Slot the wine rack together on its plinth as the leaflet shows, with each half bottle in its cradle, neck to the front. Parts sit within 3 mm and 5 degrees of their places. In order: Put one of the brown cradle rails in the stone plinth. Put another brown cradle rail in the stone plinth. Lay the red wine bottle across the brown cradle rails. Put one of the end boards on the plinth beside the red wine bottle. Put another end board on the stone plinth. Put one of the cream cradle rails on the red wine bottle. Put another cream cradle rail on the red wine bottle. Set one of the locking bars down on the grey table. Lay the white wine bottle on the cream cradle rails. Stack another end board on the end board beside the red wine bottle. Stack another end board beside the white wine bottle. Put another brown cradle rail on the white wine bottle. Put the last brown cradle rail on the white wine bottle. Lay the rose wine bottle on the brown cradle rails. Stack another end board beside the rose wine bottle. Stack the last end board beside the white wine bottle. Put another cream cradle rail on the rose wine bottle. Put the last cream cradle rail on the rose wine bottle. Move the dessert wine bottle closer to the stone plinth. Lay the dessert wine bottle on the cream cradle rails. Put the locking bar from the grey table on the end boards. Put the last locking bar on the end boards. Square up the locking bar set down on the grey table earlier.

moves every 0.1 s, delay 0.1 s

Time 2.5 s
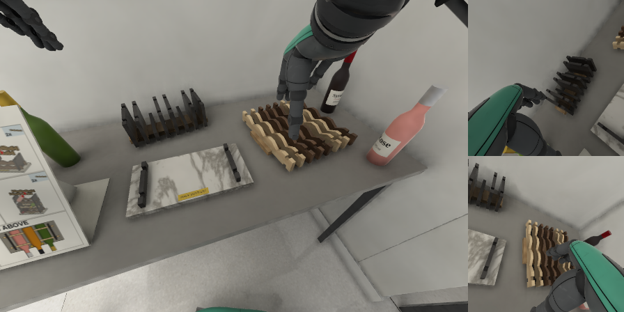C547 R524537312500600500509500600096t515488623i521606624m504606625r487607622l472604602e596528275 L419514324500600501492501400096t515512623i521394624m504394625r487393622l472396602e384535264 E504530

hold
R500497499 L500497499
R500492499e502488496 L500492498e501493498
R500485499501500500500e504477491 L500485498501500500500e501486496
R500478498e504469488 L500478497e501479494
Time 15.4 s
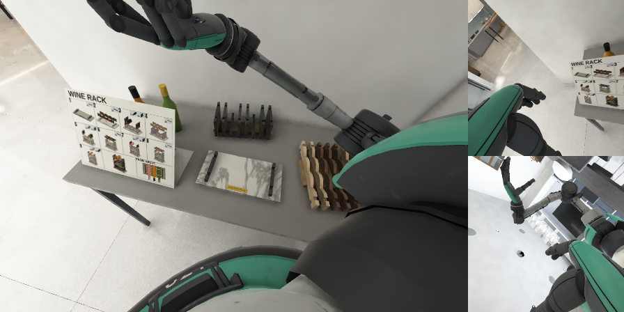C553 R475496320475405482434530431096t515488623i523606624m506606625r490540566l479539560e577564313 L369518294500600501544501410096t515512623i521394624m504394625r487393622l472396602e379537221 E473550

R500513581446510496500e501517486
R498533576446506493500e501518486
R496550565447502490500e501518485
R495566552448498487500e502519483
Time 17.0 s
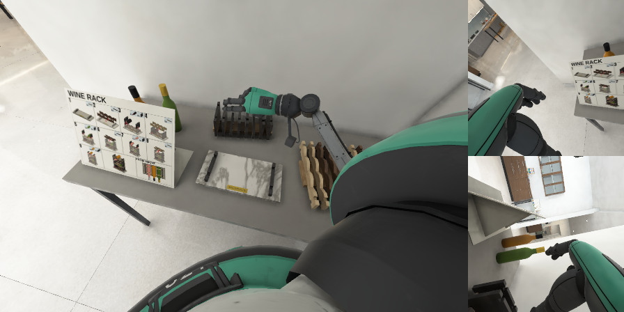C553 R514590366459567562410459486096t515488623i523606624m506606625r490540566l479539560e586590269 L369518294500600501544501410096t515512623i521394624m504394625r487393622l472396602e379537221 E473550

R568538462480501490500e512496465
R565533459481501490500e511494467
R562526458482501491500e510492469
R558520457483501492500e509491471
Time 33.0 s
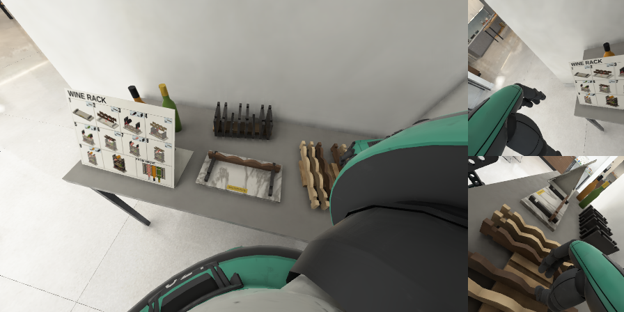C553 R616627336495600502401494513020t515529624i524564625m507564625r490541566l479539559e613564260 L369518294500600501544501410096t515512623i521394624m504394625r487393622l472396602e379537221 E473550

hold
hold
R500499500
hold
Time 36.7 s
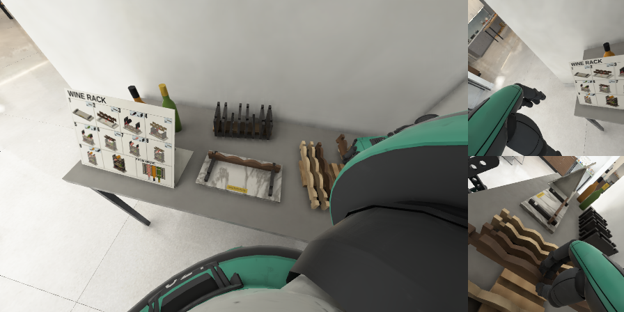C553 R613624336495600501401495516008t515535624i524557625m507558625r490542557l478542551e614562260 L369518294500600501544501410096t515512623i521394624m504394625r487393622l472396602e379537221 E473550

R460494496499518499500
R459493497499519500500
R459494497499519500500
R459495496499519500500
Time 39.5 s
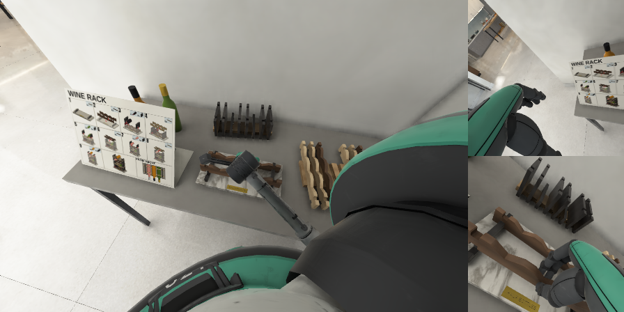C553 R510627328497600499524502597008t516535624i524558625m506558625r490543556l478542551e566599249 L369518294500600501544501410096t515512623i521394624m504394625r487393622l472396602e379537222 E473550

R499504499
R499507498501500500500
R499509498
R500509499501500500500
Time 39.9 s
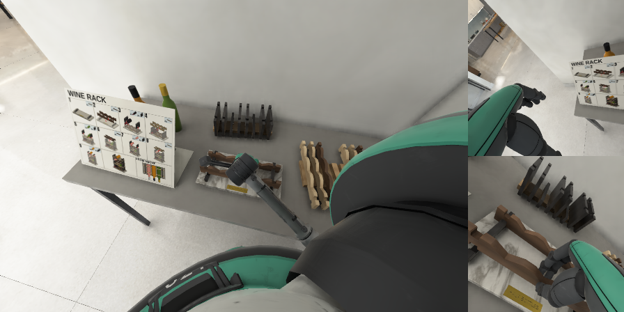C553 R509629328497600499524501597008t516535624i524558625m506558625r490543556l478542551e567599248 L369518294500600501544501410096t515512623i521394624m504394625r487393622l472396602e379537221 E473550

R500510500
R501510500
R500509500
R501508500
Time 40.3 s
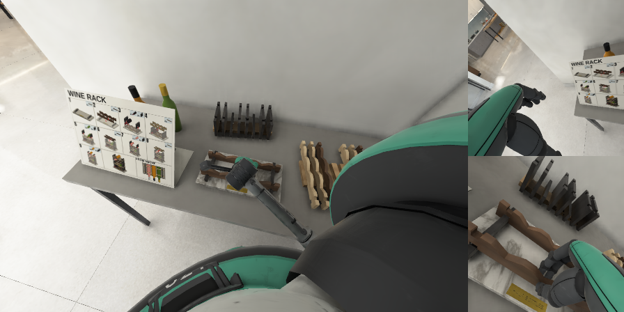C553 R509634328497600500524501597008t516535624i524558625m506558625r490543556l478542551e567599247 L369518294500600501544501410096t515512623i521394624m504394625r487393622l472396602e379537222 E473550

R500506500
R500503500
hold
hold
Rt501506498i499497499m500497499
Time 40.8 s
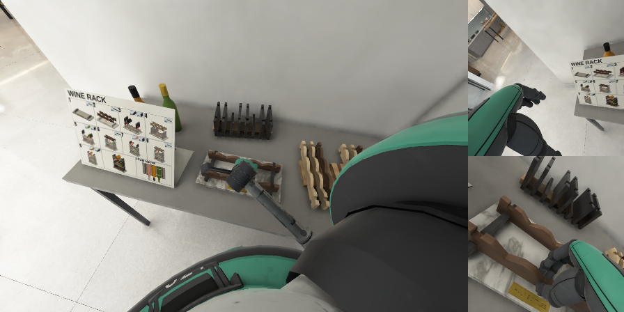C553 R509636328497600500524501597008t515535624i524558625m506558625r490543556l478542551e568599247 L369518294500600501544501410096t515512623i521394624m504394625r487393622l472396602e379537222 E473550

Rt500499500i500499500m500499500
Ri500501500m500501500
R500501500t500499500i500502500m500502500
Rt500499500i500503500m500503500
Rt500498500i500503500m500503500
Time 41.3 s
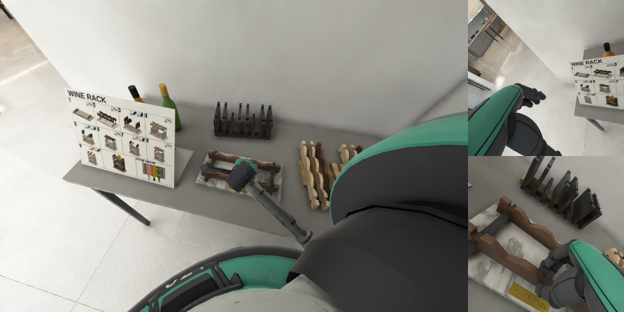C553 R509636328497600500524501597011t515533625i524559625m506559626r490543556l478542551e568599247 L369518294500600501544501410096t515512623i521394624m504394625r487393622l472396602e379537222 E473550

Rt500495500i500505500m500506500r500500503l501498502
Rt500496500r500499504l501497503
Rm500503500r500497504l500498505
Rr500498505
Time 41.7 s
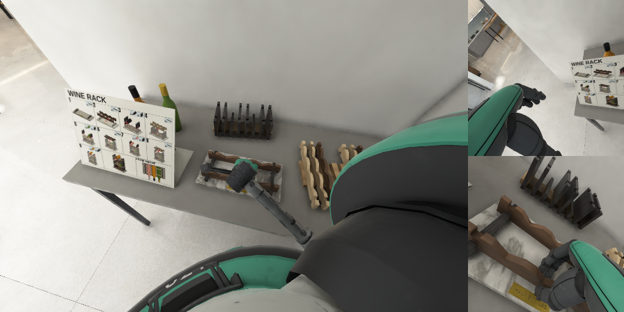C553 R509636328497600500524501597021t515529625i524564625m506565625r490542559l479540553e568599246 L369518294500600501544501410096t515512623i521394624m504394625r487393622l472396602e379537222 E473550

R500491500r500499505l501500503
R501477500r500501503l501500502
R507469500502503501500t500495500i500505500m500505500r500500502
R520473500506507501500t500490500i500511500m500510500r500500502l500500502e510496493
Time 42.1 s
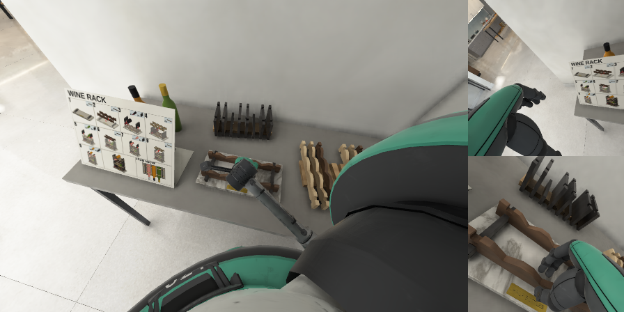C553 R509632328497600500524501597022t515528624i524565625m506566626r490540564l479539557e567599247 L369518294500600501544501410096t515512623i521394624m504394625r487393622l472396602e379537222 E473550

R531482500509512501500t500485500i500515500m500514500e518492485
R537490500510514502500t500483500i500517500m500516500
R539495500510515502500t500482500i500517500m500517500
R540497500511516501500t500486500i500513500m500513500
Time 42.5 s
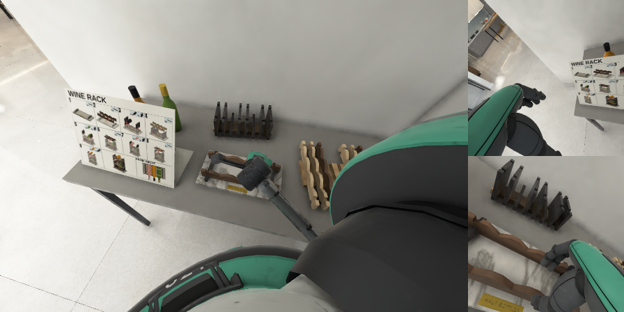C553 R520624328495599511538491592053t515513625i524581626m506581626r490540566l479539559e573596241 L369518294500600501544501410096t515512623i521394624m504394625r487393622l472396602e379537221 E473550

R540496500511516501500
R540496500511516502500
R539496500511516502500e510486477
R539497499511516502500e511486482
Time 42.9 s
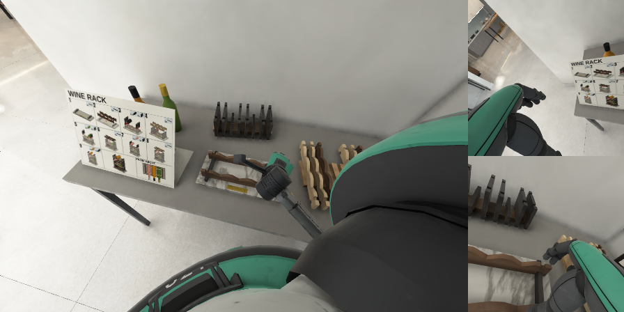C553 R537622329497596527558480579080t515499625i524594626m506594626r490540566l479539559e579591230 L369518294500600501544501410096t515512623i521394624m504394625r487393622l472396602e379537221 E473550

R539497500511516501500e514487486
R539497500511516501500e515488490
R539496500511516501500e509489489
R539496500511515502500e502491487
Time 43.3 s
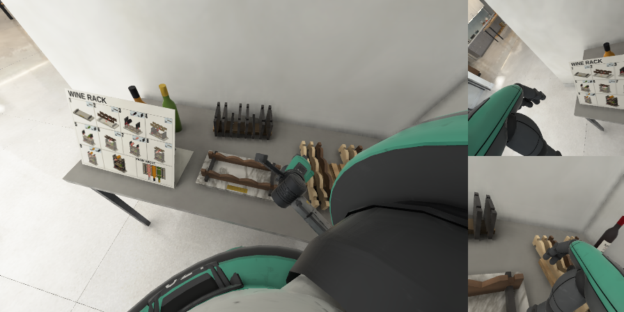C553 R554620329502591542575470560080t515499625i524594626m506594626r490540566l479539559e584585224 L369518294500600501544501410096t515512623i521394624m504394625r487393622l472396602e379537221 E473550

R539497500511516502500e503492491
R539497500511516501500e509493498
R539497501511516501500e505495498
R539498501511516502500e497499495
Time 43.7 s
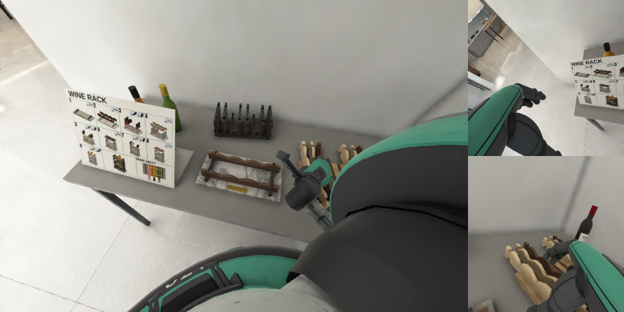C553 R570618330510583555586465536080t515499625i524594626m506594626r490540566l479539559e586581221 L369518294500600501544501410096t515512623i521394624m504394625r487393622l472396602e379537222 E473550

R538498501511516502500e499500498
R538499501511516501500e506499504
R538499501511516501500e504501505
R538499501511516502500e496504503
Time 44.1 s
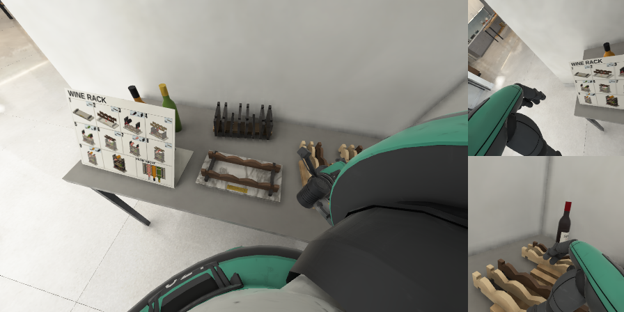C553 R587617330522574564593464510080t515499625i524594626m506594626r490540566l479539559e587580220 L369518294500600501544501410096t515512623i521394624m504394625r487393622l472396602e379537222 E473550

R538500501511516502500e492507503
R538500501511516501500e497506507
R538501501510515501500e498508509
R538501502510515502500e496509510
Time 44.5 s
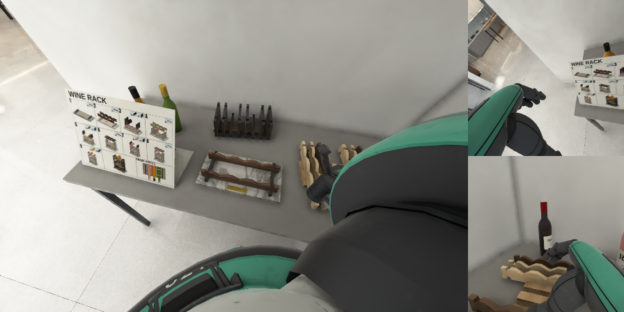C553 R604617331535564569593467483080t515499625i524594626m506594626r490540566l479539559e586583222 L369518294500600501544501410096t515512623i521394624m504394625r487393622l472396602e379537221 E473550

R538501502511516502500e493511511
R538500502511516502500e492511514
R538501501510516502500e493512516
R537500502510516502500e494511518
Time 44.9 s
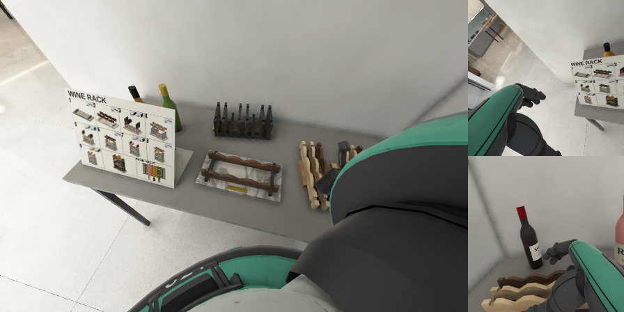C553 R620617331548554569587474459080t515499625i524594626m506594626r490540566l479539559e584586226 L369518294500600501544501410096t515512623i521394624m504394625r487393622l472396602e379537221 E473550

R537500502511516502500e496511520
R537500503511516502500e497510522
R538501502511516502500e498509524
R538500503511515502500
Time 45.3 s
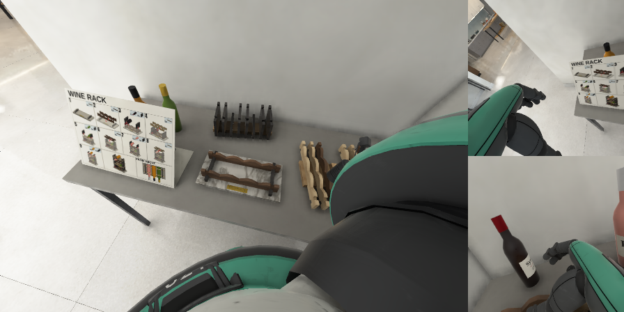C553 R637617332562545564576485437080t515499625i524594626m506594626r490540566l479539559e582591235 L369518294500600501544501410096t515512623i521394624m504394625r487393622l472396602e379537221 E473550

R535500502510514502500
R530500502508513502500
R521500501505509501500e495505520
R510500501503504500500
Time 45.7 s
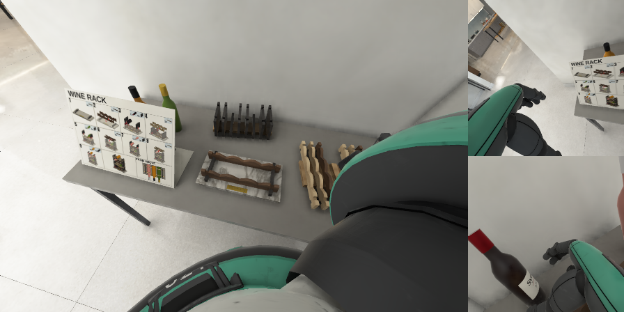C553 R652617332573539556562498421080t515499625i524594626m506594626r490540566l479539559e581594245 L369518294500600501544501410096t515512623i521394624m504394625r487393622l472396602e379537221 E473550

R502500500501501500500
hold
hold
hold
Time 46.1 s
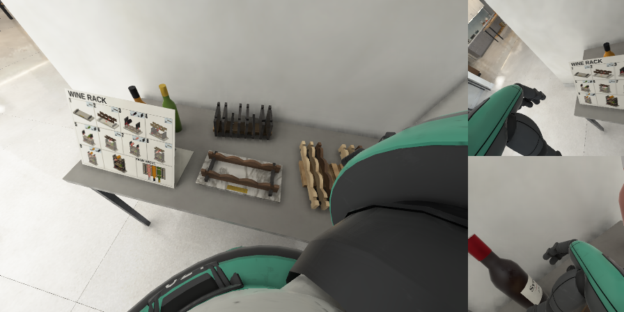C553 R655617333575537554559500419080t515499625i524594626m506594626r490540566l479539559e580595248 L369518294500600501544501410096t515512623i521394624m504394625r487393622l472396602e379537221 E473550

hold
R499500501
hold
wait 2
R511501507
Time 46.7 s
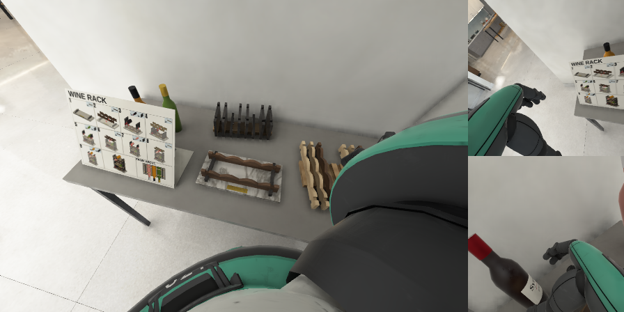C553 R655617333575537554559500419080t515499625i524594626m506594626r490540566l479539559e580595248 L369518294500600501544501410096t515512623i521394624m504394625r487393622l472396602e379537221 E473550

R521502514501500500500
R524504516
R521505515
R518506514e499501522
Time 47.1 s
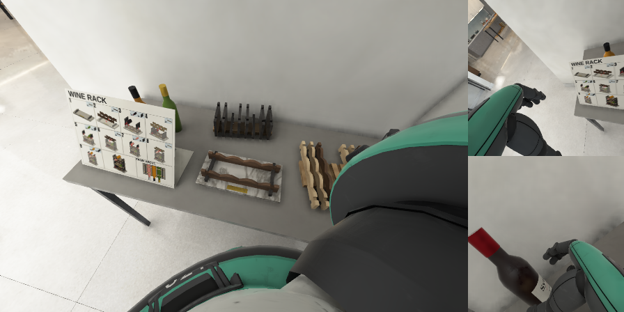C553 R662619338575537555559500419080t515499625i524594626m506594626r490540566l479539559e583594254 L369518294500600501544501410096t515512623i521394624m504394625r487393622l472396602e379537221 E473550

R517507512e498500522
R516509511e502498520
R515506510e506495517
R509504507
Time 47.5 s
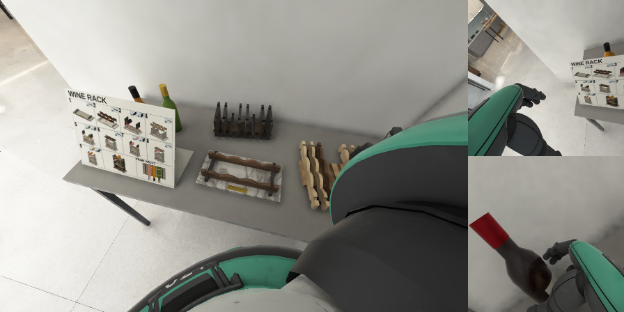C553 R670622343575537555559500419080t515499625i524594626m506594626r490540566l479539559e583593262 L369518294500600501544501410096t515512623i521394624m504394625r487393622l472396602e379537221 E473550

R503501503
hold
hold
Rt500504500i500496500m500495500
hold
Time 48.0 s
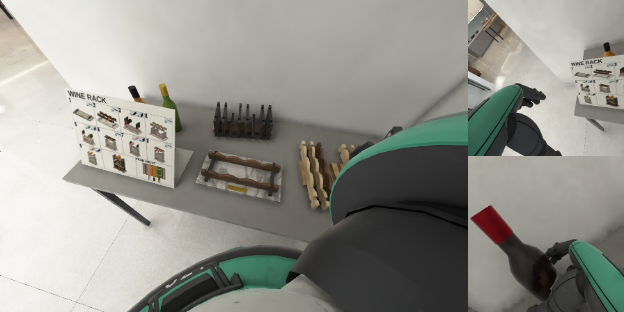C553 R671622345575537555559501419080t515499625i524594626m506594626r490540566l479539559e584592265 L369518294500600501544501410096t515512623i521394624m504394625r487393622l472396602e379537221 E473550

Ri500496500m500495500
Rt500503500i500496500m500495500
Rt500503500i500496500m500495500
Rt500503500i500496500m500495500
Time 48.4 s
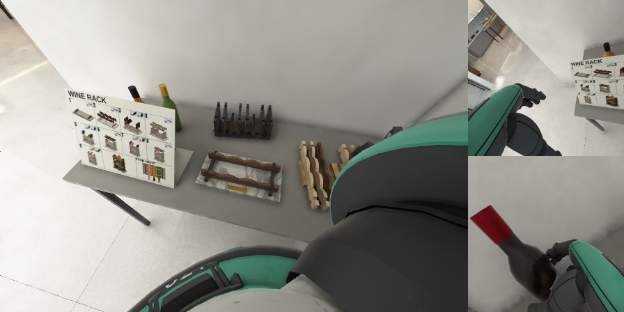C553 R671623345575537555559501419070t515503625i524589626m506587626r490540566l479539559e584592265 L369518294500600501544501410096t515512623i521394624m504394625r487393622l472396602e379537221 E473550

Rt500503500i500496500m500495500
Rt500503500i500496500m500495500
Rt500503500i500496500m500500499
Rt500504500i500495500
Ri500499500
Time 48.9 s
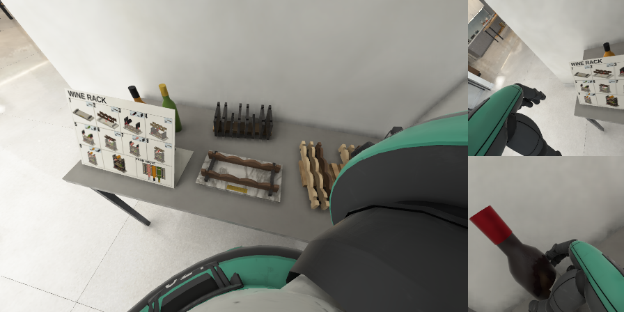C553 R671623344575537555559500419059t515508625i524582626m506583625r490540566l479539559e584592265 L369518294500600501544501410096t515512623i521394624m504394625r487393622l472396602e379537222 E473550

Rt500504500i499501500
Rt500504500
Rt500504500
Rt500504500
Rt500506499i500497500m500497500r500500499
Rt501519497i500490499m500490499r500500497l500501498
Rt502531493i499483498m499484497l501500497
Rt503533491i499482497m499483496r500500497l501501497
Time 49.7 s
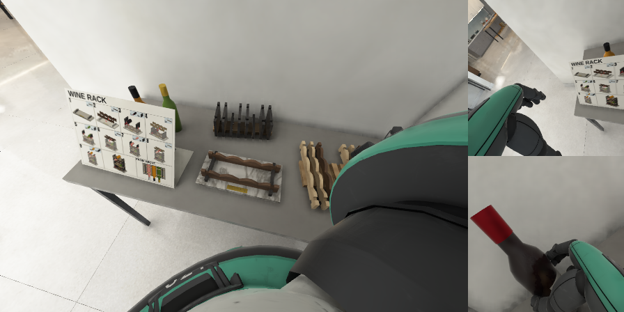C553 R671623345575537555559500419053t515515624i524582626m507582625r490540564l478539558e584592265 L369518294500600501544501410096t515512623i521394624m504394625r487393622l472396602e379537221 E473550

R500499500t503534491i498481497m499482496r500500497l501501498
R500498500m500482496r500500497l500500498
R500497499r500500497l500500498
R500496499t503534490r500500497l500500498
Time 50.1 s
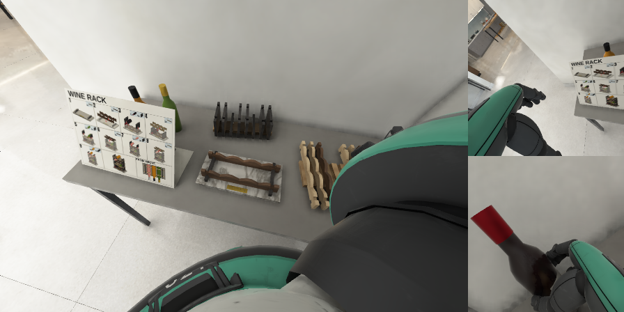C553 R671622345575537555559501419051t515515625i523581625m506582625r490540561l479540555e584592265 L369518294500600501544501410096t515512623i521394624m504394625r487393622l472396602e379537221 E473550

R500494500
R499491500r500501498l500501498
R499488500
R499486500t507535490r500501498l500501498
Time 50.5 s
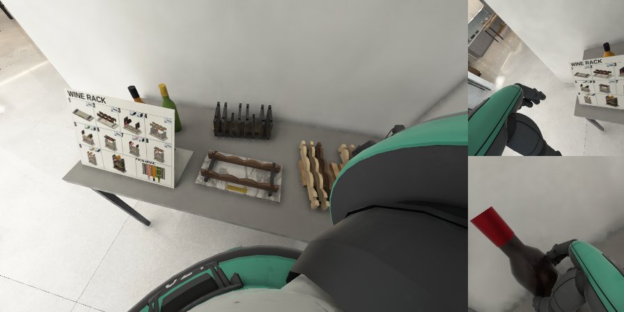C553 R671621344575537555559501419051t512515624i523581625m506582625r490541558l478541552e584592265 L369518294500600501544501410096t515512623i521394624m504394625r487393622l472396602e378537221 E473550

R499482500
R499481500
R500483499r499502499l500501500
R500488499
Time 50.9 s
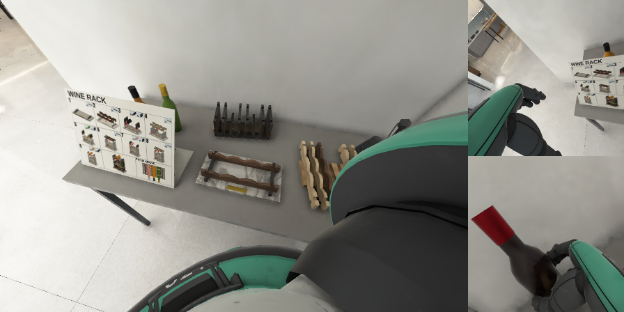C553 R671615344575537555559500419051t513515624i523581625m506582625r490541556l478541551e584592264 L369518294500600501544501410096t515512623i521394624m504394625r487393622l472396602e379537221 E473550

hold
hold
hold
R499497500
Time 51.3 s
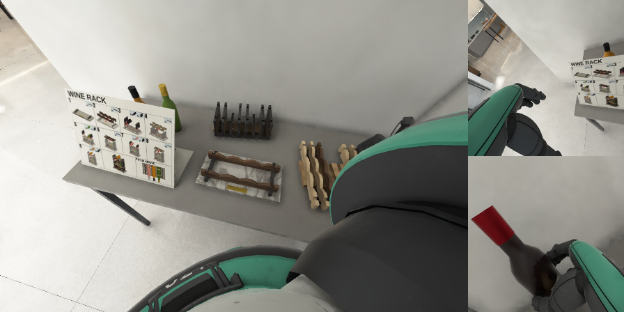C553 R671613344575537555559500419051t514515624i523581625m506582625r490543556l478542551e585592263 L369518294500600501544501410096t515512623i521394624m504394625r487393622l472396602e379537221 E473550

hold
R498496499
hold
R499497499t507535490
hold
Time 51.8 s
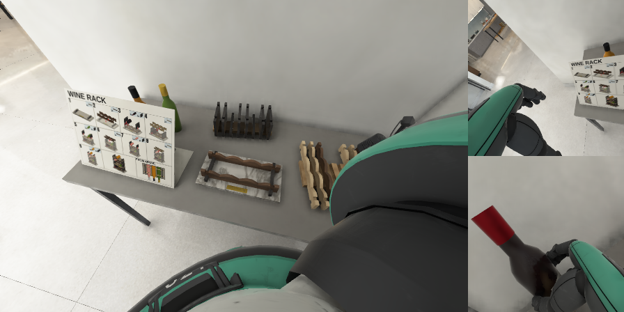C553 R671612344575537555559500419051t514515624i523581625m506582625r490543556l478542551e585592263 L369518294500600501544501410096t515512623i521394624m504394625r487393622l472396602e379537221 E473550

hold
R488493510497495500500
R475487521493490500500e502500498
R466484529491486500500e503499498
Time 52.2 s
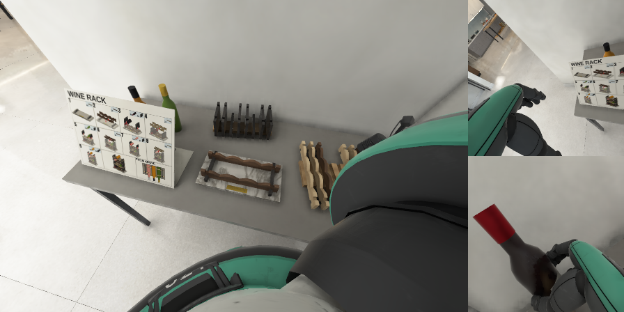C553 R669612346574538556561499420051t515515624i523581625m506582625r490543556l478542551e584592263 L369518294500600501544501410096t515512623i521394624m504394625r487393622l472396602e378537221 E473550

R464483532490484500500e503498500
R463482533490483500500e502498503
R463482533490483500500e504497505
R464482533489483500500e505496508
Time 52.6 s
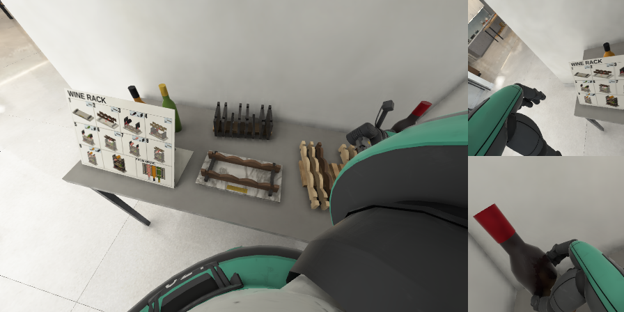C553 R655606359561547564576489436051t515515624i523581625m506581625r490543556l478542551e586592263 L369518294500600501544501410096t515512623i521394624m504394625r487393622l472396602e379537221 E473550

R464482533489483500500e505495511
R463483532490483500500e505495512
R462484530490483500500e505494512
R462485527490483499500e505494512
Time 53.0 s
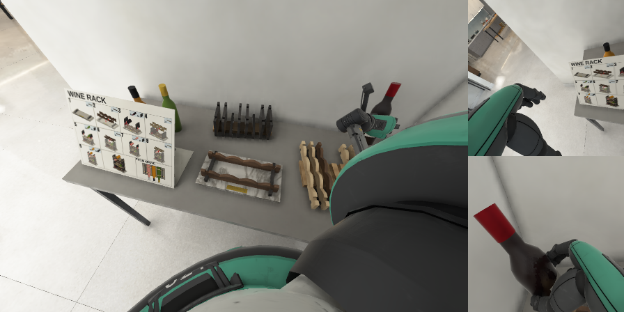C553 R639600374545557569589481458051t516515624i523581625m506581625r490543556l478542551e587590267 L369518294500600501544501410096t515512623i521394624m504394625r487393622l472396602e379537221 E473550

R462486524490483498500e505493511
R462488520490483497500t503535490e506494509
R461489517491484497500e505494508
R461491514491484496500e505495507
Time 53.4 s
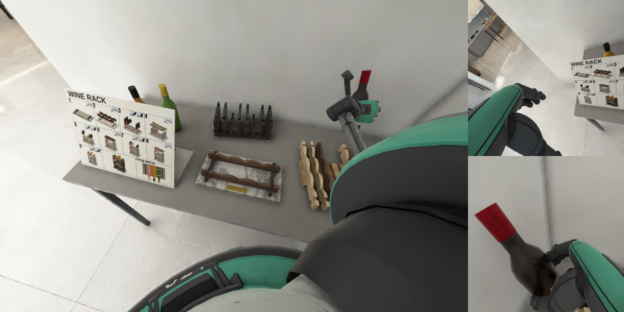C553 R623596385530567568595474484051t516515624i523581625m506581625r490543556l478542551e589587272 L369518294500600501544501410096t515512623i521394624m504394625r487393622l472396602e379537221 E473550

R461492513491483495500e505494506
R460494511491483495500e505494506
R460494509491483495500e505494506
R460494507492483495500e505494507
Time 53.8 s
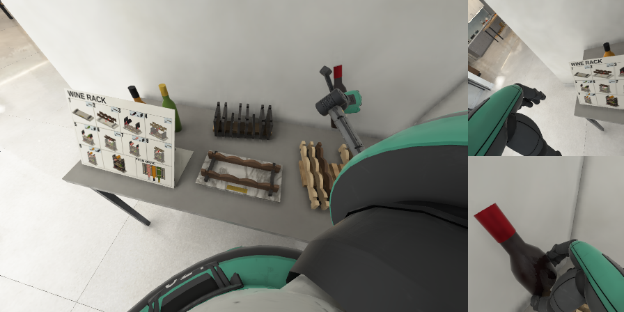C553 R606594391519574564594467511051t516515624i523581625m506581625r490543556l478542551e591585275 L369518294500600501544501410096t515512623i521394624m504394625r487393622l472396602e379537221 E473550

R460495507492483495500e504494508
R460495506492483494500e503493509
R461496505492483494500e503493510
R462496504492484494500e503492511
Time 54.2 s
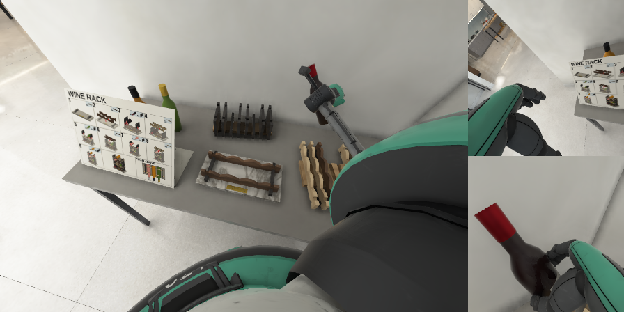C553 R588594394511581558585462537051t516515624i523581625m506581625r490543556l478542551e593582279 L369518294500600501544501410096t515512623i521394624m504394625r487393622l472396602e379537221 E473550

R462497502492484494500e503493511
R463496500492483493500e503493509
R464497498493483493500t502535490m500483495e503493508
R465497496493483493500e503493507
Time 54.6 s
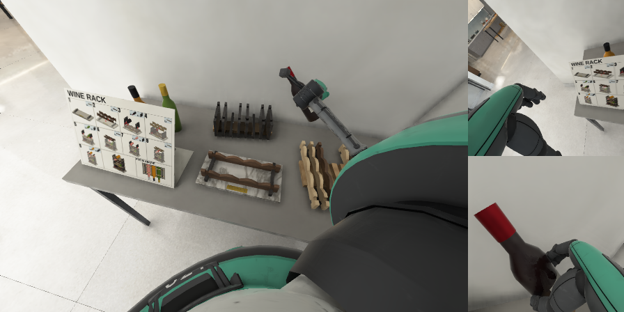C553 R572594395506586550570461560051t516515624i523581625m506581625r490543556l478542551e594579283 L369518294500600501544501410096t515512623i521394624m504394625r487393622l472396602e379537221 E473550

R465499494493483493500e502493507
R466500493494483492500e502493507
R467499492495483492500e503493507
R468500490494483492500e503494506
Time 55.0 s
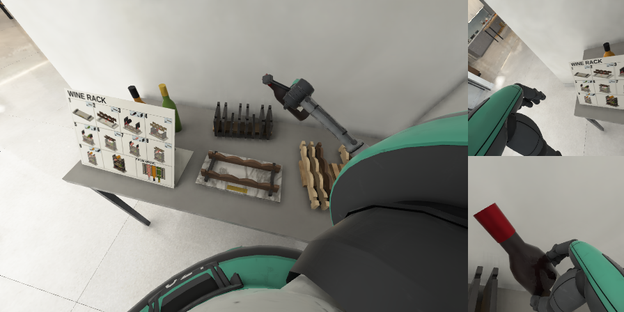C553 R558595393505590542548461578051t516515624i523581625m506581625r490543556l478542551e595577286 L369518294500600501544501410096t515512623i521394624m504394625r487393622l472396602e379537221 E473550

R468500488494483492500e502494506
R468500487495483492500e501494506
R468502486495483492500e500494507
R470502487495484492500e499495507
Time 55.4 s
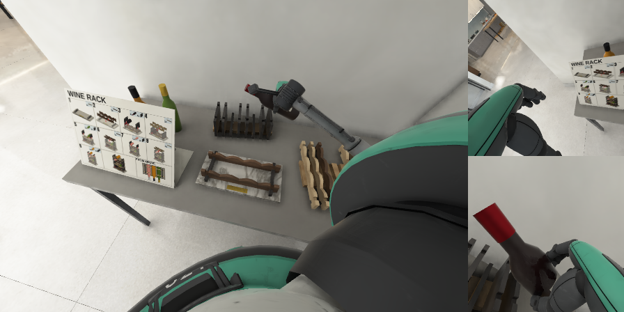C553 R544596389506593536523463590051t516515624i523581625m506581625r490543556l478542551e595574289 L369518294500600501544501410096t515512623i521394624m504394625r487393622l472396602e379537221 E473550

R470501486495483492500t501535490e499495507
R471502485495483492500e499496507
R472504484496483492500e499497507
R473504483496483492500e498497506
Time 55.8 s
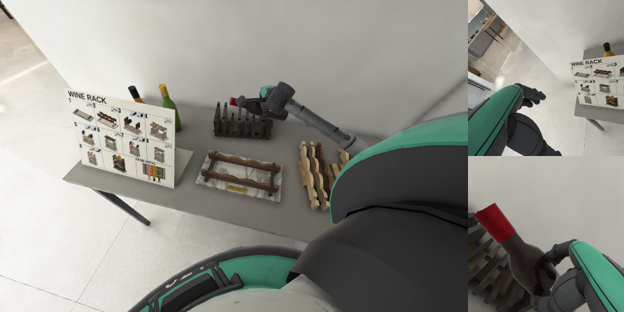C553 R532598383510594531496469595051t516515624i523581625m507581625r490543556l478542551e595573292 L369518294500600501544501410096t515512623i521394624m504394625r487393622l472396602e379537221 E473550

R474505482496483492500e498497505
R475505481497483492500
R477507479497482492500
R478507479497482492500
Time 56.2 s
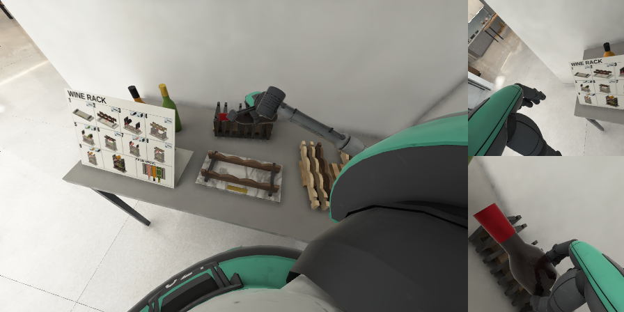C553 R521602376514595529470476592051t516515624i523581625m507581625r490543556l478542551e594572294 L369518294500600501544501410096t515512623i521394624m504394625r487393622l472396602e379537221 E473550

R479508479497483492500
R480509477497483492500
R481509476497482492500
R482510476497482492500
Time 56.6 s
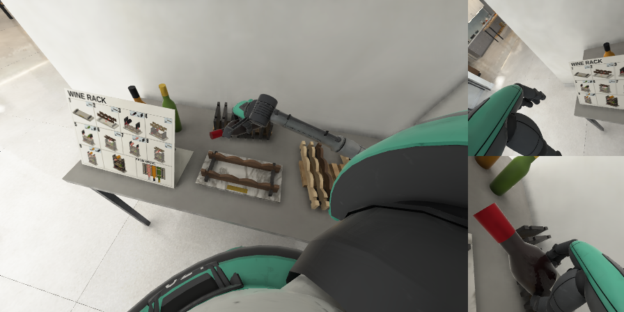C553 R512606367518594530445485582051t516515624i524581625m507581625r490543556l478542551e593572295 L369518294500600501544501410096t515512623i521394624m504394625r487393622l472396602e379537221 E473550

R483510475498482493500
R483510474498482493500t500535490i499483497
R484511474498482493500
R484511475498482492500
